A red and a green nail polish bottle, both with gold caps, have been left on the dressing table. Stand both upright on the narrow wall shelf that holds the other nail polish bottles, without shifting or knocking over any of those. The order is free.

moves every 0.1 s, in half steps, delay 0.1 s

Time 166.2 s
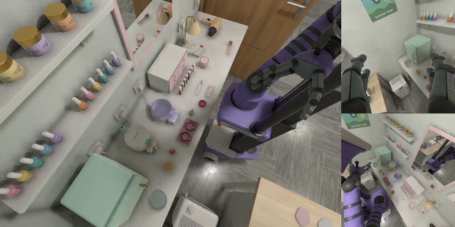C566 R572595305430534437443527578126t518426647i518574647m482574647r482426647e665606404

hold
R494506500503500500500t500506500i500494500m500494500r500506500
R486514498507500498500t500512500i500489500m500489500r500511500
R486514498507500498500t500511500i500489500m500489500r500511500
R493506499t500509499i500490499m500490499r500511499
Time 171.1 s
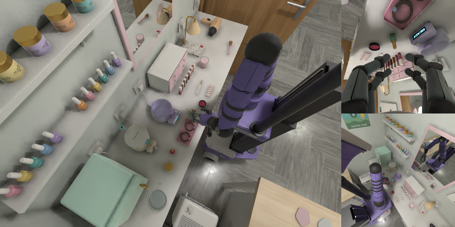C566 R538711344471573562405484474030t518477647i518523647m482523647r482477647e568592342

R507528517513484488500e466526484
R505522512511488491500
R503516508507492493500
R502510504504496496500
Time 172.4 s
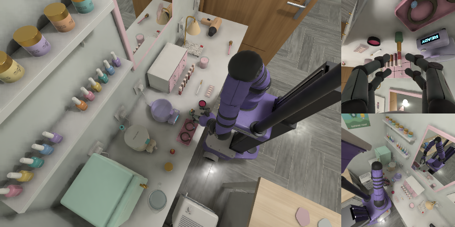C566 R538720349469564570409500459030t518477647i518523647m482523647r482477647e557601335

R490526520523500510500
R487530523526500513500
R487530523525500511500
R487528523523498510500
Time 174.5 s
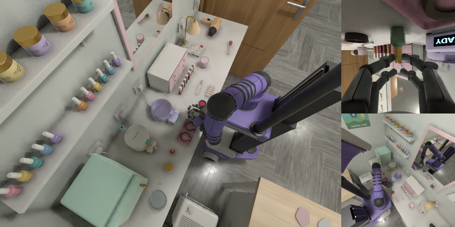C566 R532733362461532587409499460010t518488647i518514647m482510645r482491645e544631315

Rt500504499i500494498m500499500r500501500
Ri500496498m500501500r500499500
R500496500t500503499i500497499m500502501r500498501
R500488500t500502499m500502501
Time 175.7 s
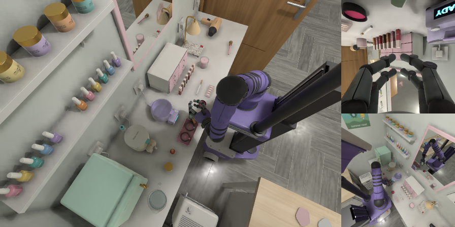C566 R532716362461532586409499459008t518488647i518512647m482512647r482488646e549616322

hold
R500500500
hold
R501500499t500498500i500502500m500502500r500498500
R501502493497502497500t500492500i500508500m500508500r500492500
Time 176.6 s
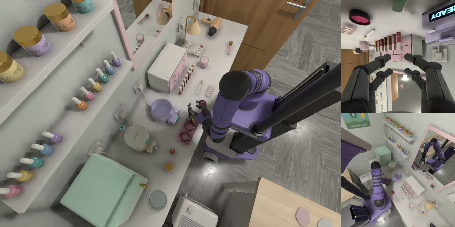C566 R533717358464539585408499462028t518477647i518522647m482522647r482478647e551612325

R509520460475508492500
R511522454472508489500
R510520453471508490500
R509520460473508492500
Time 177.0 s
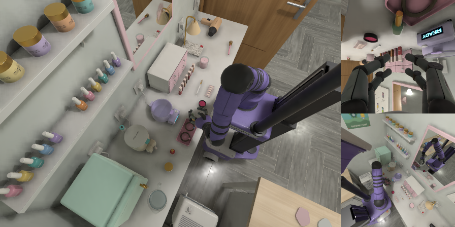C566 R535722349473558577406500467030t518477647i518523647m482523647r482477647e552608329

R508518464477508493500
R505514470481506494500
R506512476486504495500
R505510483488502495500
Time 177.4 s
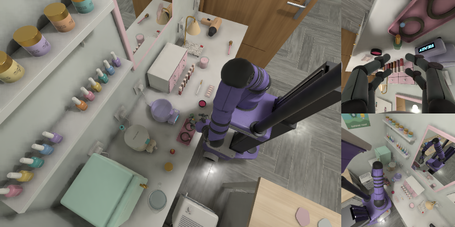C566 R537726341480570568404500472030t518477647i518523647m482523647r482477647e552606332

R504506490491502498500
R502502494
hold
R500500500
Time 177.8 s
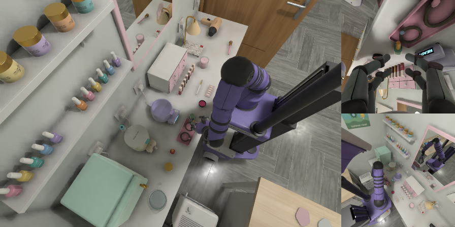C566 R538727339482574565404500473030t518477647i518523647m482523647r482477647e552606333

hold
R499502501
R498512509
R495524514503502500500
R494536522504504501500
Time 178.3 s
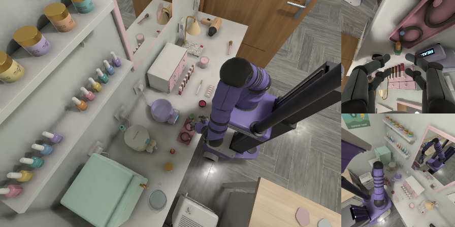C566 R537729340482574565404500474030t518477647i518523647m482523647r482477647e551606333

R493544523504502501500
R494542524504502501500
R496534520503502500500
R497526513501502501500
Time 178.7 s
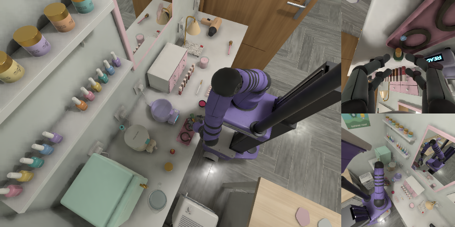C566 R536738345483571568403500476030t518477647i518523647m482523647r482477647e546614330

R496518510501502501500
hold
hold
hold
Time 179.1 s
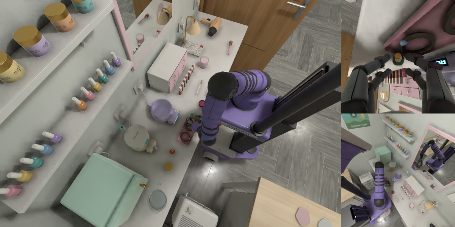C566 R535742347484571569403500477030t518477647i518523647m482523647r482477647e543618328

R500500500
Rt500502500i500499500m500498500r500501500
Rt500508500i500493500m500492500r500507500
R500502500t500509500i500492500r500508500
Rt500505498i500493498m500493498r500506498
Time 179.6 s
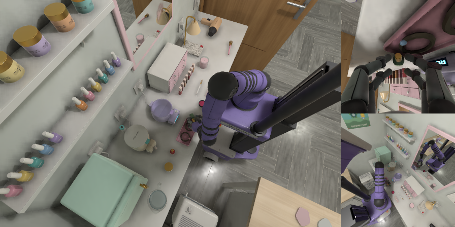C566 R535742347483571569403500477022t518481647i518520647m482519647r482480647e543618328

Rt500505498i500491497m500491497r500508497
Rt500503498i500492497m500493497
Rt500503499
Rt500502500i500498500m500500501r500500501
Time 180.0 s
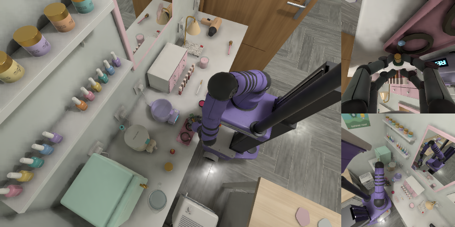C566 R535742347483571569403500477012t518486646i518513645m482510644r482489644e543618328

Rm500501501
hold
Rt500503499i500497500m500499500r500501500
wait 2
R500496503e498500506
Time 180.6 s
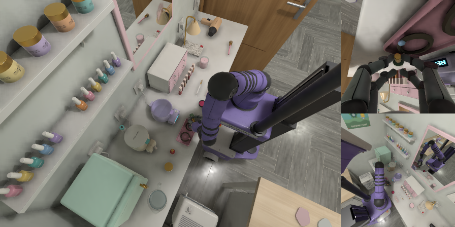C566 R535742347483571569403500477011t518486646i518513646m482510645r482489645e543618328

R500490506503498500500e499496507
R500482508507496501500
R501476511513496503500
R500476516517492505500t500503499i500496498r500501500
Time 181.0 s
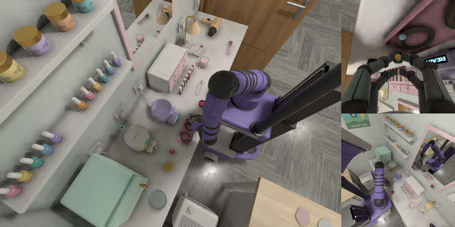C566 R535739348482568571403500475012t518486646i518514646m482510645r482489645e544617329

R497478519517490505500
R497480521519488506500
R496484526522486509500
R496488526523486510500
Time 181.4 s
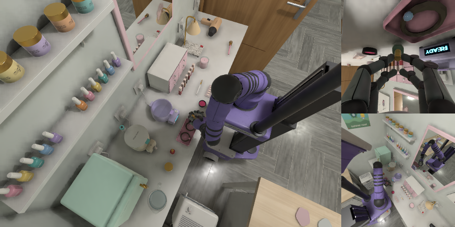C566 R534734352474558577405500468011t518486646i518513646m482510645r482490645e546618325

R492492525523486510500
R492498525522490509500
R493500520520494507500
R494502516517496507500
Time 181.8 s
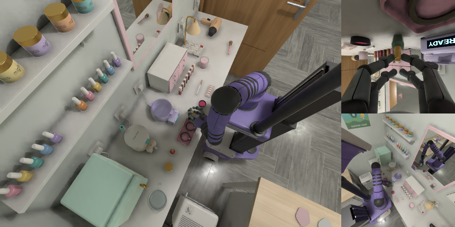C566 R532732359462540583409500459011t518486646i518513646m482510645r482490645e546624318

R495502512513498506500
R498502506
R500500503501500501500
Rt500503499i500496499m500499500r500501500
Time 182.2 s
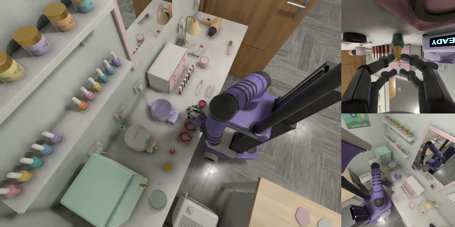C566 R531733361460532586409500458011t518486646i518513646m482510645r482490645e546630314

R500500500
Rt500504499i500495499
R500498503496500499500m500499499
R498496506491500495500i500494498m500498499r500501499
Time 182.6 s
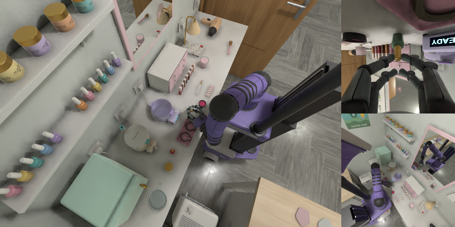C566 R531732361460533586409500458011t518487646i518513646m482509645r482491645e546630313

R495496512484500491500t500504499r500502499
R493494517477500490500
R490492520472500489500i500493498
R490494523469500486500t500505498m500499500
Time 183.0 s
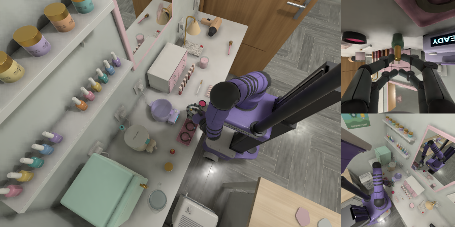C566 R530732364462547580409500457010t518487646i518513646m482507644r482492644e545622321

R490496523469500486500
R490498523471500485500r500501500
R490498523471500485500
R490500520472500489500m500499499
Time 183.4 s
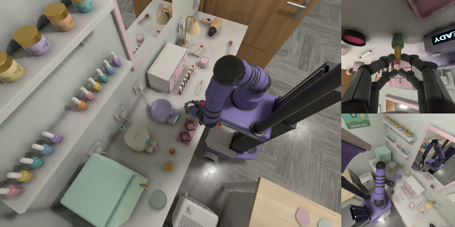C566 R528732368468565568410500457010t518487646i518513646m482507644r482492644e547608337

R493502517477500490500i500492497
R495502514481500491500m500498499
R495502512485500492500t500505498r500502499
R495500509490500494500
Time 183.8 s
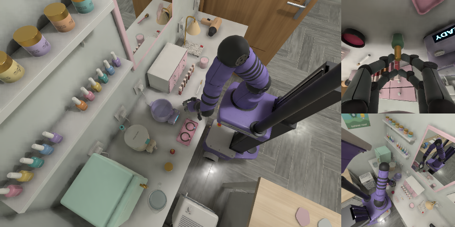C566 R526732372474580554410500457010t518487646i518513646m482507644r482492644e550601350

R496500504494500498500
hold
hold
Rt500504499i500495498m500499500r500501500
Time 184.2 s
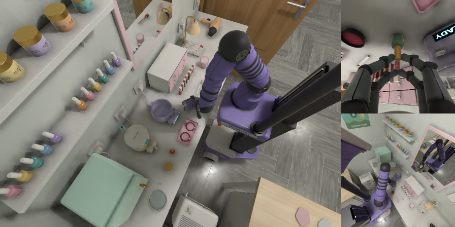C566 R526732372476583551410500457010t518487646i518513646m482507644r482493644e551599354

R500498500t500501500i500499500m500499500r500501500
Rt500499500i500501500m500501500r500499500
Rt500499500i500501500m500502500r500498500
R501500499504500501500t500498500i500502500m500503500r500497500
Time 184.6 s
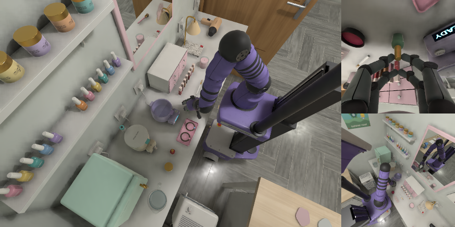C566 R526732372476583551410500457012t518486647i518514646m482507644r482492644e551599354

R501500499507500504500t500497500i500503500m500503500r500497500
R501500499512500505500t500494500i500506500m500508501r500492501
R503500497515500508500m500510502r500491502
R502500494520500510500m500509502r500492502
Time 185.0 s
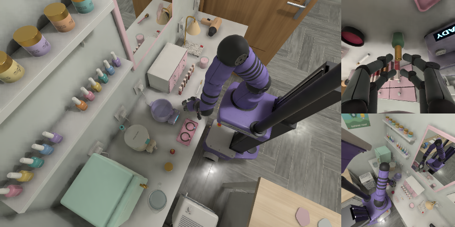C566 R526732372474578556410500457021t518481647i518518646m482513645r482486645e550601351

R502502494525500511500i500502500m500506501r500495501
R502502494528500511500r500497501
R502502494531500514500
R504504493529500515500m500501501
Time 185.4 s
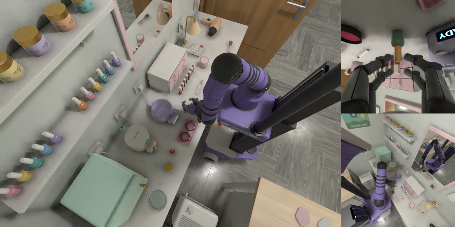C566 R526732371467563570410500457026t518479647i518521646m482520646r482480646e545608340

R504504493528500514500r500499500
R504504496526500513500
R502504494523500510500
R501502496519500509500
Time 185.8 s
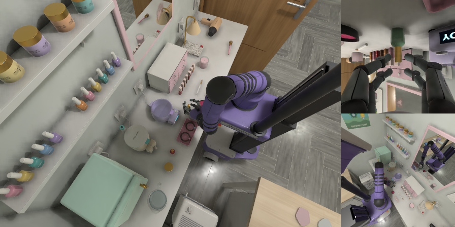C566 R527733370462544581410500457026t518479647i518521646m482521647r482479647e542621326

R503502497515500508500
R501502499512500505500
R501502499507500504500
hold
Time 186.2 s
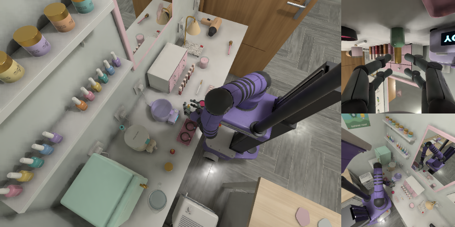C566 R527733370460534585409500458026t518479647i518521646m482521647r482479647e542629319

hold
hold
R500498500t500505500i500495500m500494500r500505500
hold
R500498500t500505500m500494500r500505500
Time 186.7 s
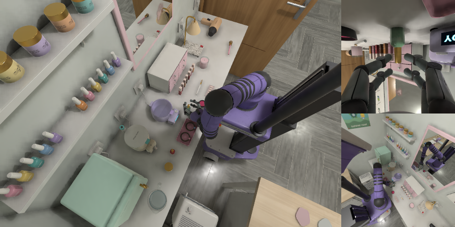C566 R527733370460532586409500457021t518482647i518519647m482519647r482481647e542630318

Rt500505500i500495500m500495500r500505500
Rt500502500i500498500m500499500r500502500
Rt500504498i500494498m500493497r500506498
Rt500506497i500491496m500491496r500509496
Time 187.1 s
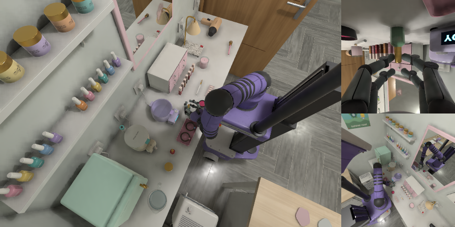C566 R527732370460532586409500457013t518486647i518515647m482514647r482486647e542630318

Ri500492497r500508497
hold
hold
hold
R500498500
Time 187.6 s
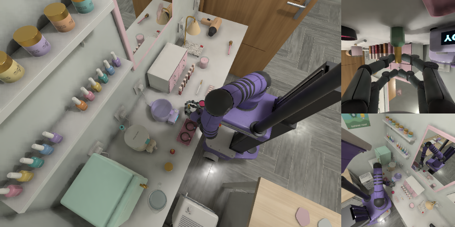C566 R527732370460532586409500457011t518487646i518514646m482506644r482493644e542630318

R500490500
R501480501
R501468501
R500458500
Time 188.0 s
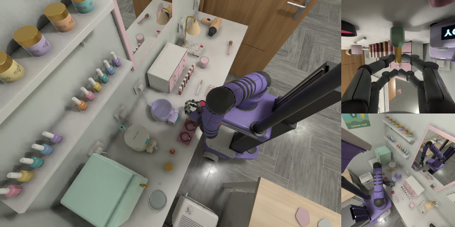C566 R527729370460532586410500457011t518487646i518514646m482506644r482493644e543627319

R500450500
R500446500
R500454500
R500464500
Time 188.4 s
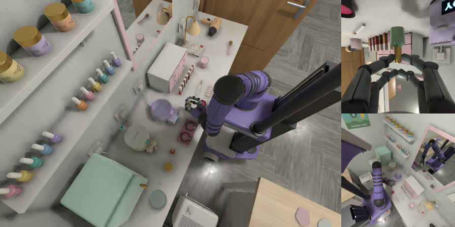C566 R527719370460533585410500457011t518487646i518514646m482506644r482493644e548617324

R500480500
hold
hold
R493480493500498500500
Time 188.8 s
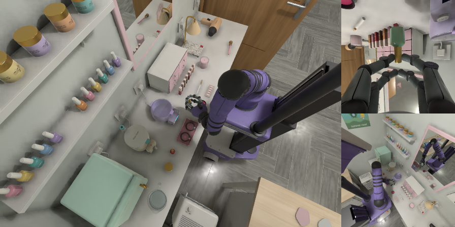C566 R527715370460532586410500457011t518487646i518514646m482506644r482493644e550612326

R484458485500494500500
R480440480500492500500
R477428477501490499500
R475414477501488501500
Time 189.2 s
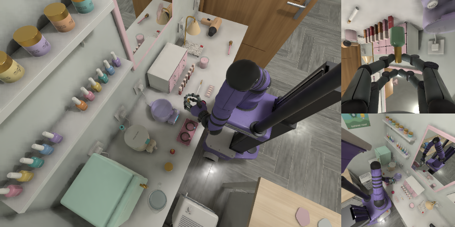C566 R523705366456533584412500453011t518487646i518514646m482506644r482493644e556605330

R473404479501486501500
R473400479500484500500
R472400480500482500500
R469402481501480501500
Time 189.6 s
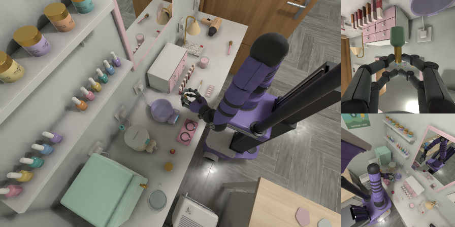C566 R518686362448533579417500445011t518487646i518514646m482506644r482493644e571590341

R468404479501478501500
R465406477500476500500
R459408474500474500500
R452414470501474501500
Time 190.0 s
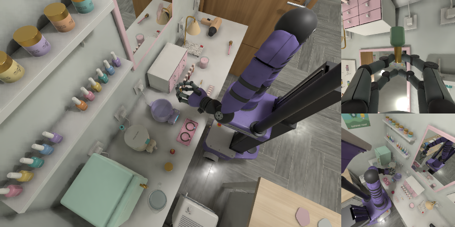C566 R509662356434533567429500430011t518487646i518514646m482506644r482493644e587581353

R447420466501472501500
R441426461500472500500
R439430457500474500500
R436434454501474501500
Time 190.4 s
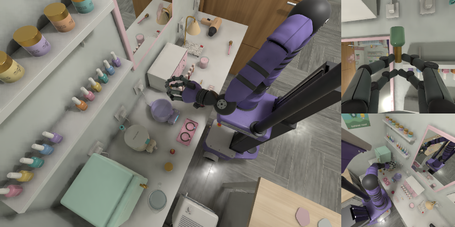C566 R496644347421533553445501417011t518487646i518514646m482506644r482493644e597579360

R434438454499474501500
R431440452499474501500
R429446450500474500500
R426450448500472500500
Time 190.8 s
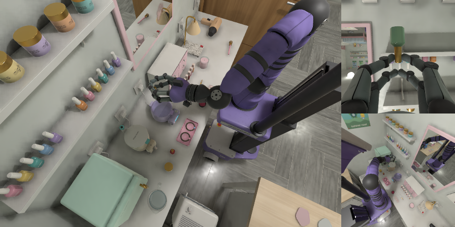C566 R480631336413532536462500408011t518487646i518514646m482506644r482493644e596579361

R425452449499472501500
R423456448499474501500
R423460445500474500500
R423464445500474500500
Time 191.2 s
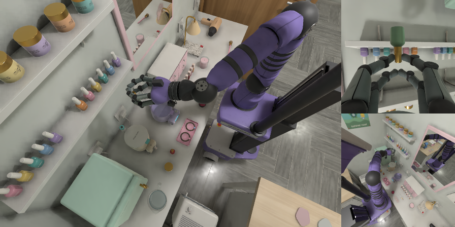C566 R465621325408532520478500402011t518487646i518514646m482506644r482493644e589580359

R422466447499474501500
R428472449499476501500
R435478453500478500500
R445484462500482500500
